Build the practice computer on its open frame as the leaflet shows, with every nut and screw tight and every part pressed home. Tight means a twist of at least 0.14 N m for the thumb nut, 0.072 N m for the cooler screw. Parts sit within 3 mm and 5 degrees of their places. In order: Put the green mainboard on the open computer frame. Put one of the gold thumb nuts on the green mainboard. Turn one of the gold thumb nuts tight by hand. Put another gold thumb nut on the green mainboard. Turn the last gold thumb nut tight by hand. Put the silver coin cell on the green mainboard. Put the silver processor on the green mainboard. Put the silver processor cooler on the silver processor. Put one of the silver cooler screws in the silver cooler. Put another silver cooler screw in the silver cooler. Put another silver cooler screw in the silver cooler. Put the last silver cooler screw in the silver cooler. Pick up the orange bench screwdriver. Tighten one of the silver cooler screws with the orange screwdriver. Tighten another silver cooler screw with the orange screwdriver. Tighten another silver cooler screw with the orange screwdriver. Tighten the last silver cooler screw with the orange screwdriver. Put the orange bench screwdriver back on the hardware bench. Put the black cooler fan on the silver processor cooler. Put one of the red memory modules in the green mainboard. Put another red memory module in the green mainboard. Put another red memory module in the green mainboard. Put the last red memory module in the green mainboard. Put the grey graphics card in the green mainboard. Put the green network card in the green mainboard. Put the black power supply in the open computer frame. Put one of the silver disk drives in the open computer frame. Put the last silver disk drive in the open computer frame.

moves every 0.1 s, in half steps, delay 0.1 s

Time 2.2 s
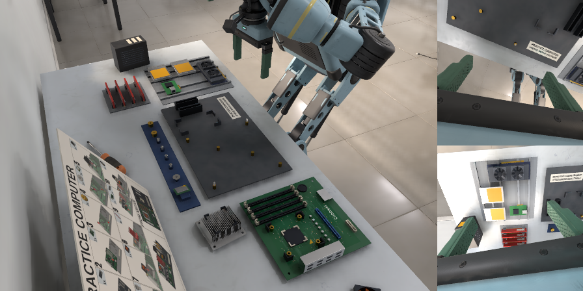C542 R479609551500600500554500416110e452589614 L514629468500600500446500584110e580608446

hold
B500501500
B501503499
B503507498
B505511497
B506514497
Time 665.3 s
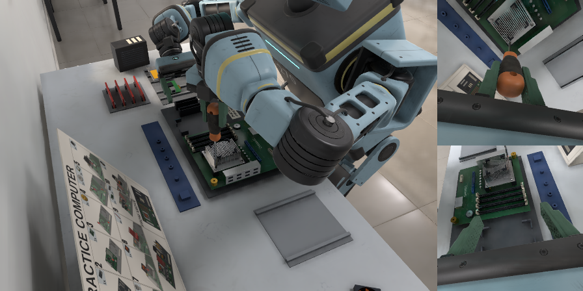C542 R469655472533557425408500460090e472636586 L490636418500600499585500447032e528598354

L500508500500536500500
L498508497502536499500
L498508497502536499500
L500508500500534500500
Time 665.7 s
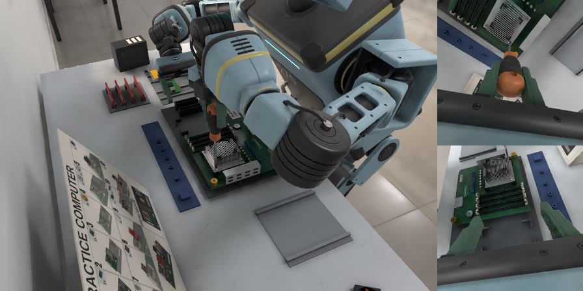C542 R469655472533557425408500460090e472636586 L490636418500600500567500426032e528600353

L501508502498534501500
L500508500500536500500
L500508500500536500500
L500508500500536500500
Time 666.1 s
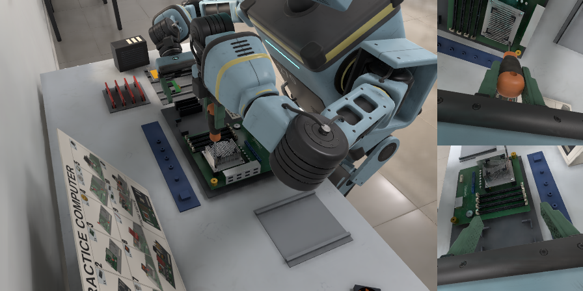C542 R469655472533557425408500460090e472636586 L490636418499600500546500411032e527602354

L500508500500536500500
L500508500500534500500
L500508500500534500500
L500508500500536500500
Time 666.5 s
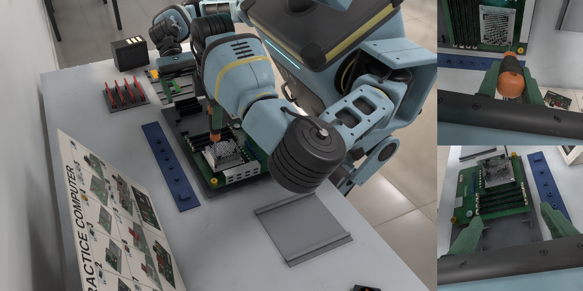C542 R469655472533557425408500460090e472636586 L490636418499600499521500402032e527603354

L500508500500536500500
L498508501499536498500
L496508498501536497500
L499508498502534499500
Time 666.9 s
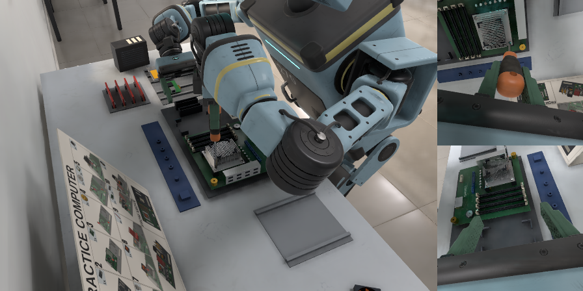C542 R469655472533557425408500460090e472636586 L490636418499600499494499400032e526605354

L500508500500534500500
L500508500500536500500
L500508500500536500500
L500508500500536500500
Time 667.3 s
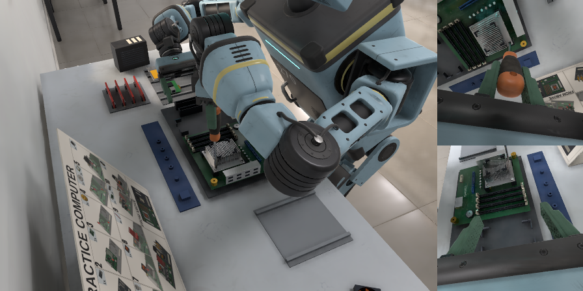C542 R469655472533557425408500460090e472636586 L490636418499600500469499405032e525606355

L500508500500534500500
L500502500500524500500
L502498499500508500500
L501496497502496499500
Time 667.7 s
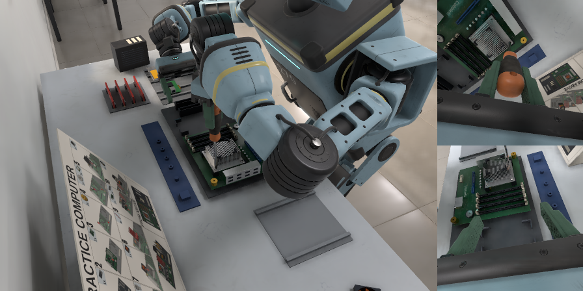C542 R469655472533557425408500460090e472636586 L490636418499600500450499413032e525607355

L502496499500492500500
L502498499500492500500
L500498500
L499496498
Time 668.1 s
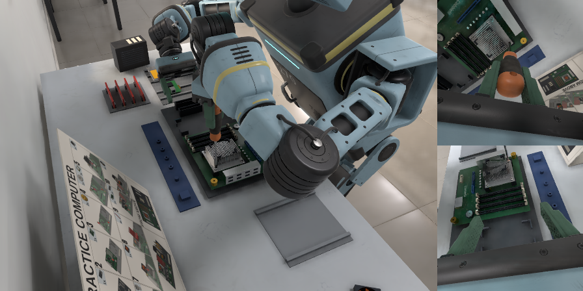C542 R469655472533557425408500460090e472636586 L490635418499600500455500411032e526607354

L500494500
hold
hold
hold
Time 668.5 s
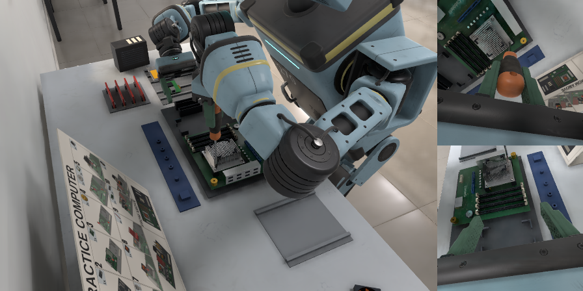C542 R469655472533557425408500460090e472636586 L490635418499600500455500411032e525607355

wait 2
Le500490500
Le503490498
L500498500500480500500e511466496
Re501496502 L501500502500444500500e522434494
L500500500500418500500e526428496
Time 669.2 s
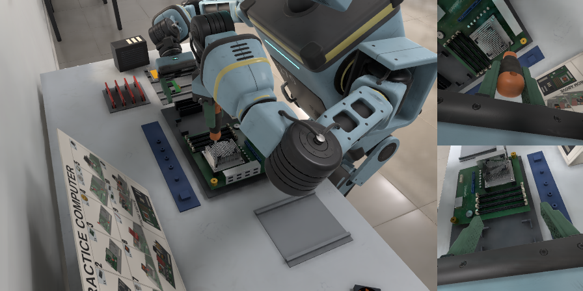C542 R469654472533557425408500460090e472636586 L490634418499600500466500406032e528599354

L500500500500410500500
L499496498500410500500e510474501
L500498500500412500500
L500500500500412500500
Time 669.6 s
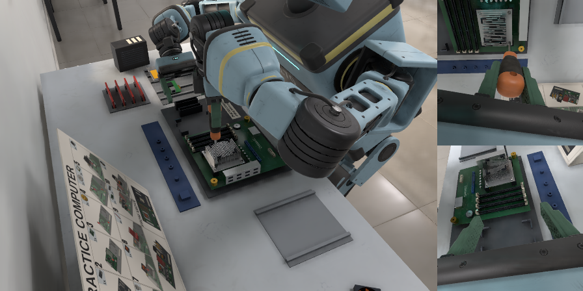C542 R469655472533557425408500460090e472636586 L490634418500600499532500405032e531591354

L501500502500410500500e505482501
L500498500500410500500
L500500500500412500500e508480502
L501502497502412499500
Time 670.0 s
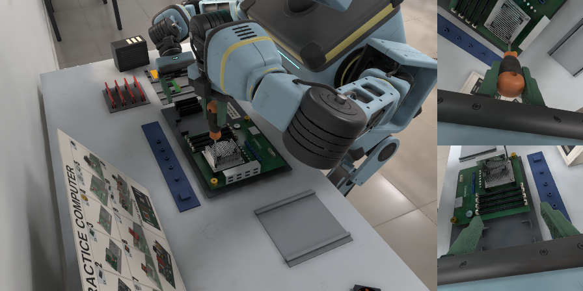C542 R469655472533557425408500460090e472636586 L490635418500600499584500447032e532588354

L500498500500410500500
L500498500500410500500
L501500502500410500500
L501500502500410500500
